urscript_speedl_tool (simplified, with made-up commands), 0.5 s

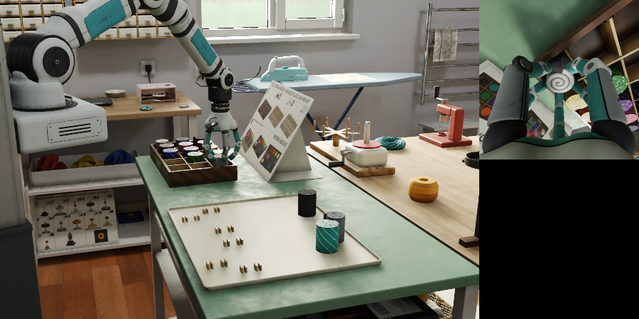R -65 519 1802, 0 100 0, -31 0 95, 45, tips 0 -31 146, 29 -9 147, 18 24 146, -18 25 146, -29 -10 147. Base. Camera 1396, 0 28 96, 100 1 0

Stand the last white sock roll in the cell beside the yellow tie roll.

speedl(in_tool([0.001, 0.000, 0.011, 0.00, 0.00, 0.00]), a=5)
rq_move(206)
set_thumb([0.000, 0.000, 0.000])
set_index([0.000, 0.000, 0.000])
set_middle([0.000, 0.000, 0.000])
set_ring([0.000, 0.000, 0.000])
set_little([0.000, 0.000, 0.000])
set_base([0.000, 0.000, 0.000])
